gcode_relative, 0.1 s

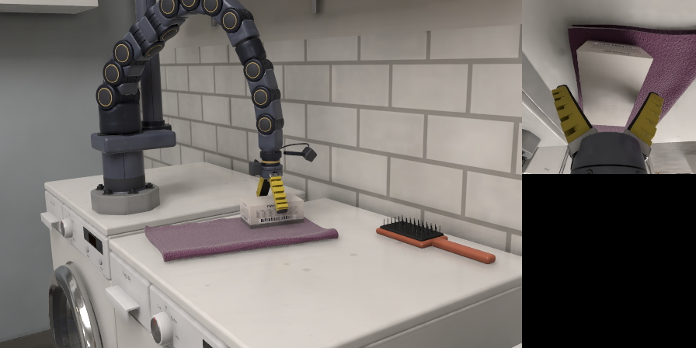R 359 196 48, 0 0 -100, 97 -23 0, 84. Camera 1329 -448 353, -83 53 -20, 54 84 -2

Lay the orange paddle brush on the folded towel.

G91 G1 X0.0 Y0.0 Z7.5 A0.0 B0.0 C0.0 S83.4
